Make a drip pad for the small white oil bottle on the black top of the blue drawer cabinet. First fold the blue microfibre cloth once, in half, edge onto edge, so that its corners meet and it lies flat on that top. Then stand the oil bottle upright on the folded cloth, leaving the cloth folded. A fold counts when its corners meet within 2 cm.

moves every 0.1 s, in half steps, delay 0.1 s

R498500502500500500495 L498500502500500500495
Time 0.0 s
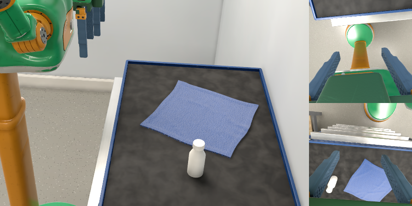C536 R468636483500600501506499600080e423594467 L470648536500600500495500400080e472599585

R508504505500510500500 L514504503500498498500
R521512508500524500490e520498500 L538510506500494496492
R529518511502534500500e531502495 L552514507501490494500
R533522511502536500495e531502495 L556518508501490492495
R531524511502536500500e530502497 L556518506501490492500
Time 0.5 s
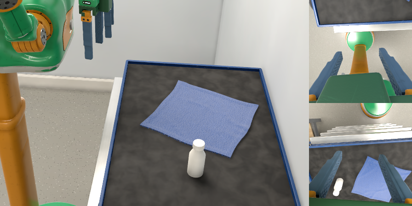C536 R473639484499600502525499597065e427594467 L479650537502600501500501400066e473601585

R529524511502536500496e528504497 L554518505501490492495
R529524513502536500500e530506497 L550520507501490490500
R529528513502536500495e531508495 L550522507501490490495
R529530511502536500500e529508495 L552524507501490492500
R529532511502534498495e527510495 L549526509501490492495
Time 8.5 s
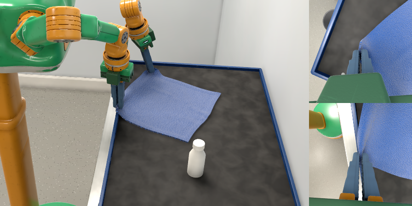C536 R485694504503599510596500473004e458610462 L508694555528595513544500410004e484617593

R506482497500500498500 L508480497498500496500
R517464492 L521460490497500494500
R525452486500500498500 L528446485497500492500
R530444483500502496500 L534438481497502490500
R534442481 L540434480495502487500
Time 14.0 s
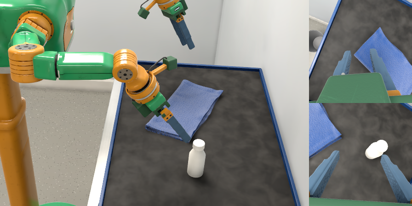C536 R523674452554582517540493409080e441625447 L534666549543590497539479411036e482612593

R518516464511534491500 L462488540503500510500
R526528484509532491500 L464488537503500510500
R518520498505520492500 L475494526
hold
hold
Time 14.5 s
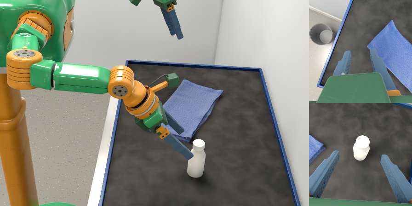C536 R528678446564577511516500401080e439629446 L527663557538593498540482410036e479610602

R498500502500500500500
R498500502
hold
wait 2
R496498504
hold
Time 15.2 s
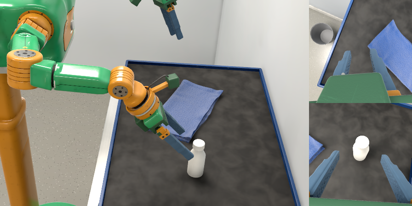C536 R528678446564576510516500401080e439629446 L527663557537593499541483410036e479610601

R496498504
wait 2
R516524506
R533550509
R541560512
R541554512
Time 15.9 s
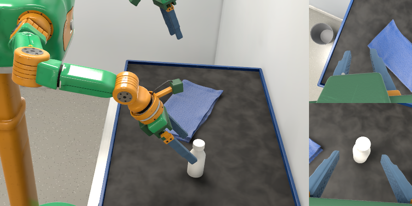C536 R531683446563577511516500401080e444628448 L526663557537593499541482410036e479610601

R533542511
R523532508500500498500e540508518
R512516505
hold
hold
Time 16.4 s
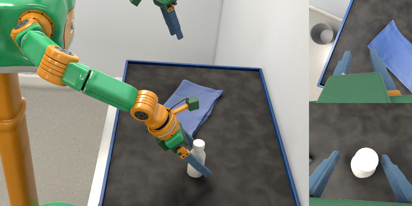C536 R540694448563577510516500401080e455629452 L527663557537593499541482410036e479609601

R496498504500500500460
R498500504500500500460
R498498502500500500460
R498498502500500500460
R498498504500500500490
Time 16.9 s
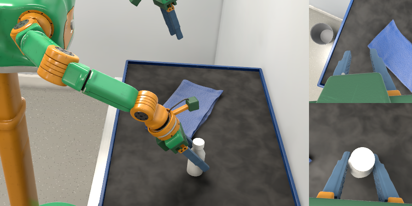C536 R540694448563577511516500401039e455629452 L527663557537593499541483410036e479609601

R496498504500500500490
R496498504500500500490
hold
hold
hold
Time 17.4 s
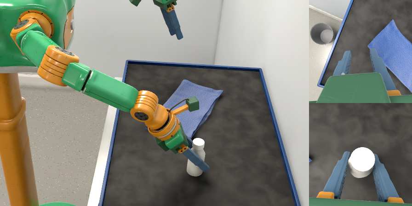C536 R540694448563577511516500401039e455629452 L527663557537593499541483410036e479609601

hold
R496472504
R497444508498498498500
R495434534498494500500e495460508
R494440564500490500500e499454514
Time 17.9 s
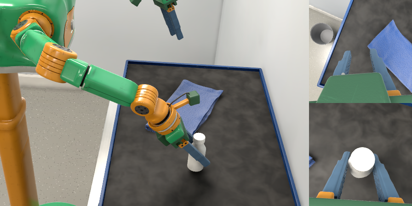C536 R540688448564576511517500401040e454626452 L527663557537593499541483410036e479609601

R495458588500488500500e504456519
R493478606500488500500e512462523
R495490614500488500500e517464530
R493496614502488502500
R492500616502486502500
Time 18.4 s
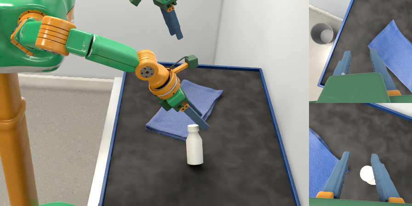C536 R540678471563576515526499403041e455614458 L527663557537593499541483410036e479610601

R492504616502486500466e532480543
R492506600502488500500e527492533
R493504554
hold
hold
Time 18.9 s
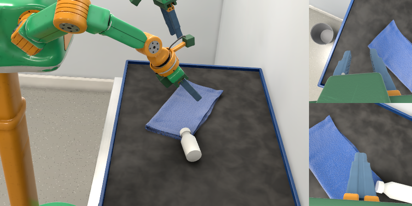C536 R540679495560577521534499406000e462607469 L527663557537593499541483410036e479610601

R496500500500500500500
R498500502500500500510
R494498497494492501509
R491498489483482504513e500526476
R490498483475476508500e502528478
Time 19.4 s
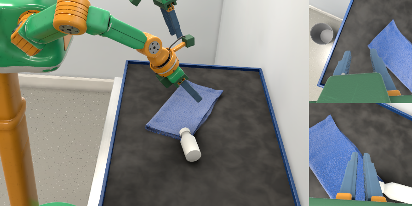C536 R539679495559578521537498407009e461608467 L527663557537593499541482410036e479610601

R490498479475474508507
R490498481475474508500
R490498483475474508507
R490496483473474507500
R490498481473474507508
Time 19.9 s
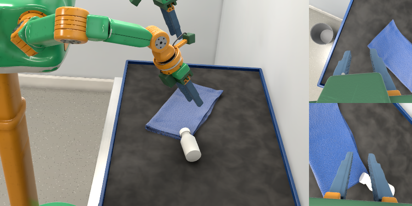C536 R537678489549586515558481421029e462612464 L527663557537593499541483410036e479610601

R490498481475474508500
R490498479475474508507
R490498479473474507500
R490498479475476508507
R490498479475476508500
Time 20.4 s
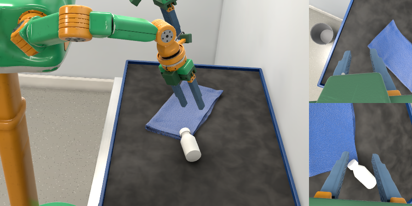C536 R535678483539592504578469445044e464611467 L527663557537593499541483410036e479610601

R490498479473474507508e512510505
R492500479473474507500
R492502477475474508505
R492504479475474508500
R490506479475476508500
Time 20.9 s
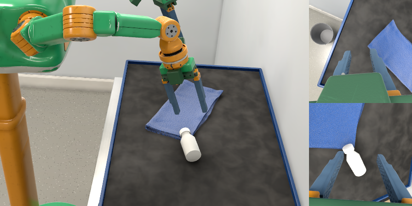C536 R533678476533594491590466474064e466612468 L527663557537593499541483410036e479610601

R490508479473474507500e510510503
R492508481473474507500e510512501
R494510483475474508500
R494512483475474508500
R495508487481482504500
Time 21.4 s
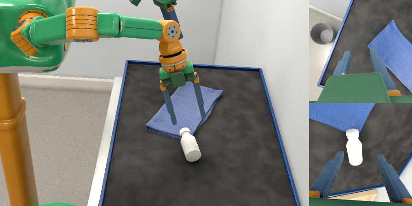C536 R532680471530592476596471505064e467613469 L527663557537593499541482410036e479610601

R496502496492492501500
hold
hold
R498498502500502500500
hold
R498514498500500500500
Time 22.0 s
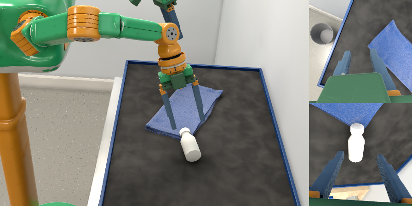C536 R532681469530591470595474516064e468613470 L527663557537593499541482410036e479610601

R501536492500498500500
R503548486500496500500
R507546487
R509540489
R509532493
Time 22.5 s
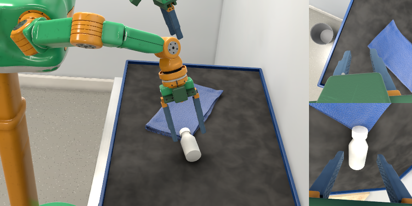C536 R533691466529591471595475517064e470618469 L527663557537593499541482410036e479610601

R504518496
R498506500
hold
hold
hold
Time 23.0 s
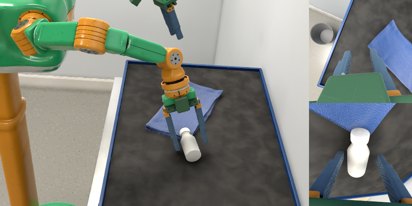C536 R534695464530591471595474517064e471620469 L527663557537593499541482410036e479609601

R500500502
R500504500
R500506500
R500506500
R500506500
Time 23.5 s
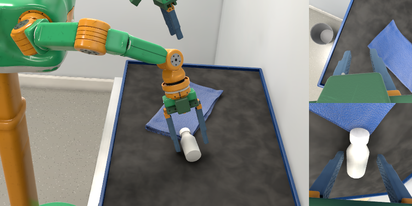C536 R535696464530591471595474517064e472621470 L527663557537593499541483410036e479610601

R500506498
R498498502
hold
R498500500
hold
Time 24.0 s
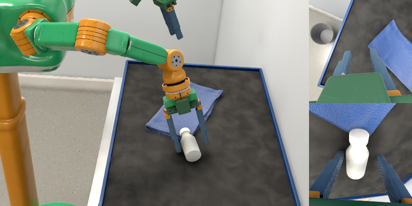C536 R535697464530591471595475517064e472622470 L527663557537593499541482410036e479610601

hold
hold
R490500499500498498470
R486500499500498498460
R490500499500500500460
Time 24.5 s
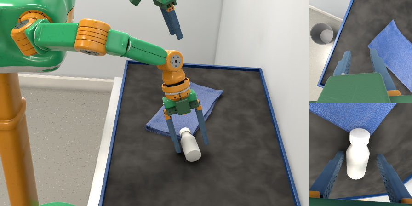C536 R535697464530591471595474518057e471621469 L527663557537593499541482410036e479610601

R494500501500500500461
hold
hold
hold
hold
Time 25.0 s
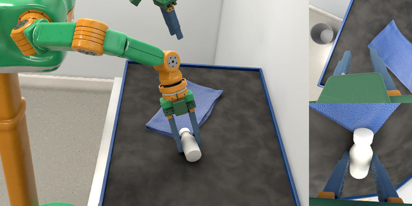C536 R534697464531591471595473518039e471621468 L527663557537593499541482410036e479610601

R498478502
R498458502502502500500
R498458504514506497500
R497464508527510495500
R497466514533512495500
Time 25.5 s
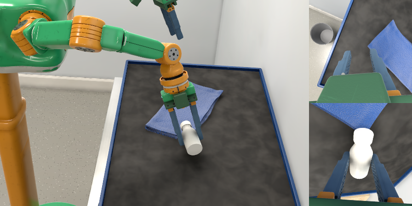C536 R534691464531592475595472515039e469618467 L527663557537593499541483410036e479610601

R496472520535512495500
R497476526533512495500
R497478532533512495500
R496482538535512493500
R496486540535512493500
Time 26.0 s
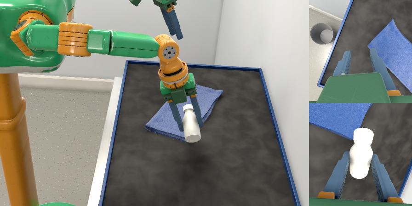C536 R534683469534594501594466494039e463619461 L527663557537593499541483410036e479610601

R496488540533512495500
R496492540533512495500
R496492540535512495500e489502491
R496494540535512495500e489502491
R496494540533512493500e489508489
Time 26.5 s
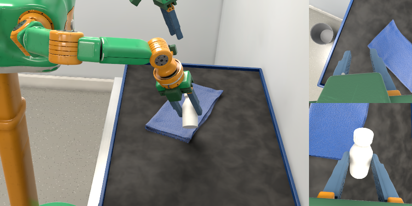C536 R534681480541587527590466472039e459620457 L527663557537593499541483410036e479610601

R496494540533512493500e489510489
R496494540535510495500
R496494540535510495500
R496494538535512495500e491516489
R496494538535512493500e491512491
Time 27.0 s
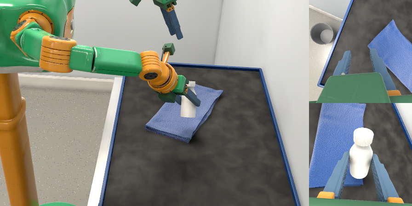C536 R534679491550572548584474452039e455624453 L527663557537593499541482410036e479610601

R494496538533512493500e493516491
R494498538533512495500e495522491
R496498538535510495500e497532492
R496498536535510493500e501534494
R497500530531508493500e504522498
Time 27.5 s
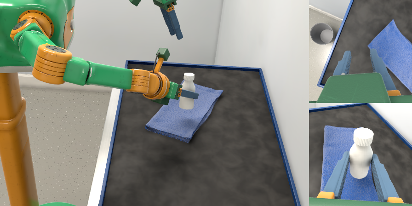C536 R534679501560552561576488436039e452629450 L527663557537593499541482410036e479610601

R495504526526506497500e514508505
R496510518522508498500e519498510
R499522510512506497500e525494515
R502528502504504496500e530492519
R502518500e521492514
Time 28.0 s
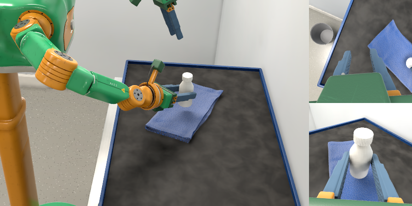C536 R533682506566535567571501430039e455631452 L527663557537593499541483410036e479610601

Re509494507
hold
R496498502
hold
R498500502
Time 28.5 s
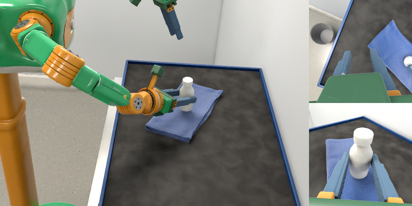C536 R534685506567534566570500429039e458630453 L527663557537593499541483410036e479610601

R498504504498502502500
R496510504496502504500
R496512502494500503500
R496510502
R498510502498500502500
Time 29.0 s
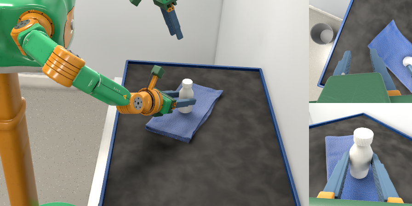C536 R533687506566537565570500429039e458630453 L527663557537593499541483410036e479610601

R498510502
R498508502e517490514
R498506502e519488516
R498508504e517494514
R498510504e517498514
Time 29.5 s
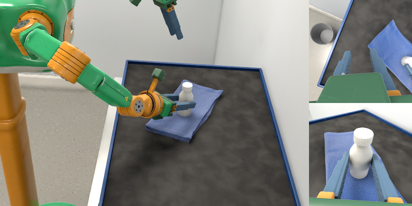C536 R533689505566538565570500429039e461629456 L527663557537593499541483410036e479610601

R498498502e504502502
Re498502498
hold
hold
hold
